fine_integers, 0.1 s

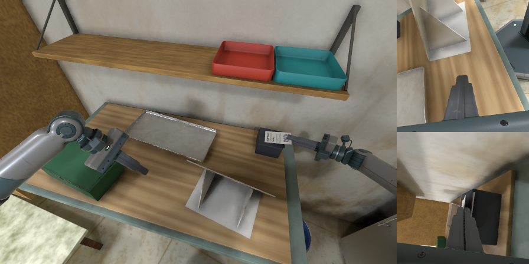R 682 -429 928, 60 78 -18, -6 -19 -98, 0. L 458 188 1011, -2 -57 -82, -88 40 -26, 0. Base. Head 0 46. Camera 135 -1 1539, 69 0 -72, 0 -100 0
68194,-42932,92795,-17084,5189,-5310,19,45791,18826,101093,13866,-23401,7227,0,0,0,0,-15,8017

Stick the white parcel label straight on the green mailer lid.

68308,-42690,93996,-17444,5194,-5344,0,45792,18831,101088,13863,-23398,7235,0,-2,-12,-3,-15,8009
